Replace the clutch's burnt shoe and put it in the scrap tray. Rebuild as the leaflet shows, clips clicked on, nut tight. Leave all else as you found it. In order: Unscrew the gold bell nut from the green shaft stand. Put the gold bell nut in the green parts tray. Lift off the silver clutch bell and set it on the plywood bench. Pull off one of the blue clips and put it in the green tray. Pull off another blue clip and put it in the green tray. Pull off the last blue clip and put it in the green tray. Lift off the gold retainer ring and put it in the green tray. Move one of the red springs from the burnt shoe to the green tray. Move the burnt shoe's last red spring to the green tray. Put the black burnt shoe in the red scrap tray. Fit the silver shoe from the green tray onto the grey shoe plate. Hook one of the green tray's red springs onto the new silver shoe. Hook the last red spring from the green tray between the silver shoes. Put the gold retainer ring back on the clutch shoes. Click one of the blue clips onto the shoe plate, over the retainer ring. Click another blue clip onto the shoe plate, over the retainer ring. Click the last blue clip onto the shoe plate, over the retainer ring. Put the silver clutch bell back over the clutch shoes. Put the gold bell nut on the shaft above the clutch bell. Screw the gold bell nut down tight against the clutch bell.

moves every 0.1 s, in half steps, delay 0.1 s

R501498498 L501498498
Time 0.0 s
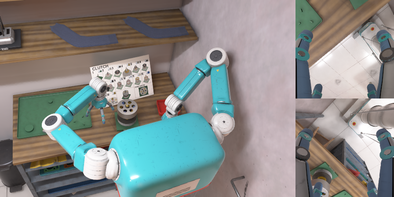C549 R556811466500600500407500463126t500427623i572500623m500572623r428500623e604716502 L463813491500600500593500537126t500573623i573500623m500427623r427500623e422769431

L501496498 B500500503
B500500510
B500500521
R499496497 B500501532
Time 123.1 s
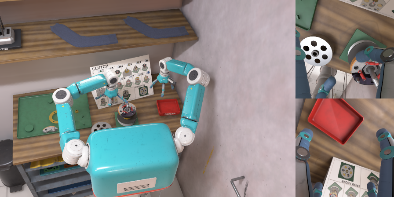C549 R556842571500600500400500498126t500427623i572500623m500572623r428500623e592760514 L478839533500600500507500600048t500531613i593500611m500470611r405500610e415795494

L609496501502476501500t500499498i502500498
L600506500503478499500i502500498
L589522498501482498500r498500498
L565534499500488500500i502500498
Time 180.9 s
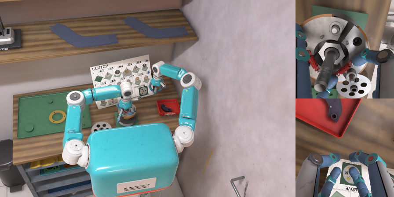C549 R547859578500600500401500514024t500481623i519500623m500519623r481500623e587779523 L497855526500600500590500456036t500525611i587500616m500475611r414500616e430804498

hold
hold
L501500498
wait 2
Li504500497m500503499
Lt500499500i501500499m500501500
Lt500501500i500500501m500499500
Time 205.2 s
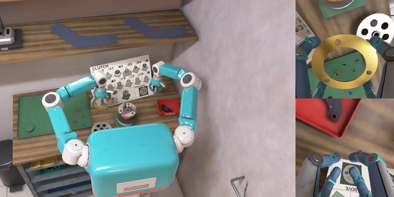C549 R547859578500600500401500514024t500481623i519500623m500519623r481500623e587779523 L462840532500600500562500422106t500560624i559500623m500441624r441500623e402798488

L612484496501502498500
L612492496501502498500
L614494497500502500500
L608496498502502501500
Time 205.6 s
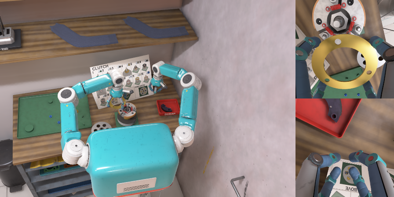C549 R547859578500600500401500514024t500481623i519500623m500519623r481500623e587779523 L486837531500600500561500421106t500560624i559500623m500441624r441500623e421795496

L602498497
L583498497501502498500
L563500498
L539500499
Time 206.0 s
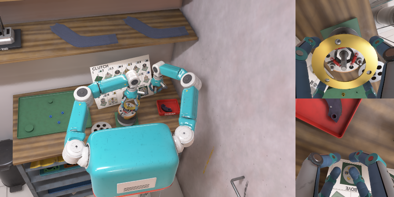C549 R547859578500600500401500514024t500481623i519500623m500519623r481500623e587779523 L506837531500600500560500420106t500560624i559500623m500441624r441500623e441794498

L516498498
hold
L499496497
hold
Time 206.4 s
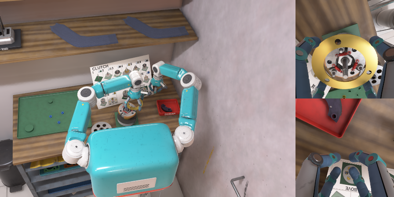C549 R547859578500600500401500514024t500481623i519500623m500519623r481500623e587779523 L510837531500600500560500420106t500560624i559500623m500441624r441500623e446793498

L491502499
L476510501
L462516504499500502500
L452520505497500501500
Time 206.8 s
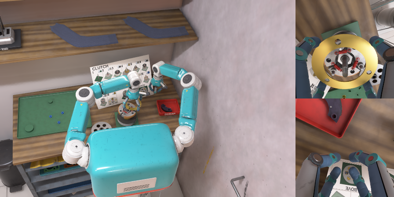C549 R547859578500600500401500513024t500481623i519500623m500519623r481500623e587779523 L506839532500600500560500420106t500560624i559500623m500441624r441500623e444794498

L458524502
L478528500
L497528498
L502526497
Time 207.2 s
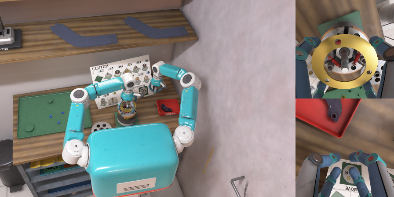C549 R547859578500600500401500513024t500481623i519500623m500519623r481500623e587779523 L499845532500600499560499420106t500560624i559500623m500441624r441500623e437798498

L501520498
L501510498
L501504498
L499504497
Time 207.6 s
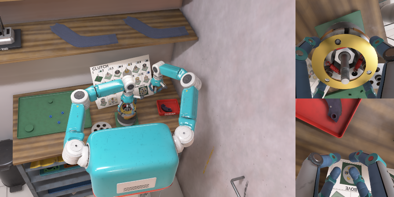C549 R547859578500600500401500514024t500481623i519500623m500519623r481500623e587779523 L500850532500600499560499420106t500560624i559500623m500441624r441500623e436801498

L499502497
hold
hold
L501502498
L501506498
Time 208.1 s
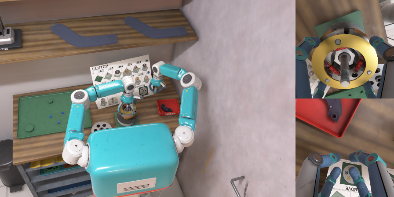C549 R547859578500600500401500514024t500481623i519500623m500519623r481500623e587779523 L500851532500600499560499420106t500560624i559500623m500441624r442500623e436801498

L499508497
L499506497
L501502498
hold
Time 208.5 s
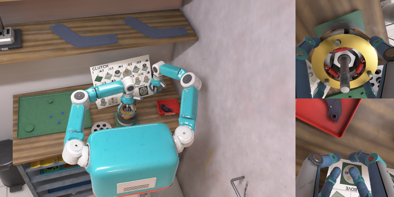C549 R547859578500600500401500514024t500481623i519500623m500519623r481500623e587779523 L500853532500600499560499420106t500560624i559500623m500441624r442500623e436802498

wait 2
Li498500500m500502500r502500500
Lt500499500i501500500m500500501r501500500
Lt500502500i502500500m500498500r498500500
Lt500503500i503500500m500497500r497500500
Lt500505500i504500500m500496500r496500500
Lt500505500i505500500m500494500r494500500
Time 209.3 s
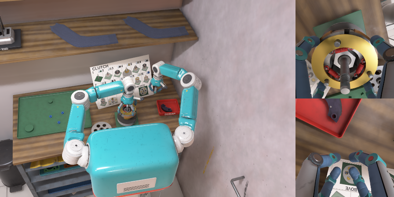C549 R547859578500600500401500514024t500481623i519500623m500519623r481500623e587779523 L500853532500600499560499420110t500563624i561500623m500439624r439500623e436802498

Li505500500
hold
hold
Lr499500500
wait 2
L499496497
